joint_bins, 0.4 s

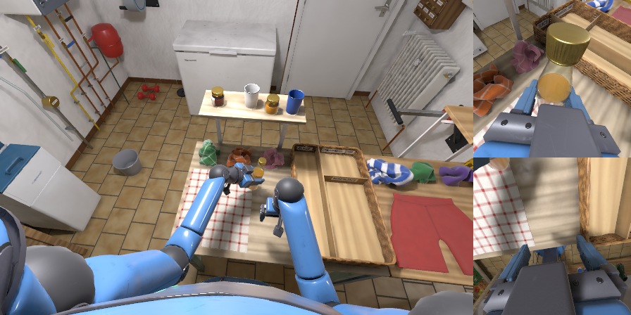R joints -20 -4 120 0 -115 20, 375 -110 180, 0 0 -100, 0 -100 0, 94. L joints -15 9 82 39 -54 -56, 575 -36 139, 44 -64 -63, -85 -53 -4, 56. Torso joints 802. Base. Head 6 54. Camera 104 7 918, 58 6 -81, 10 -99 0

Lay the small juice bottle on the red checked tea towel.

128 128 128 128 128 128 255 136 121 156 94 69 128 132 128 128 128 128 128 128
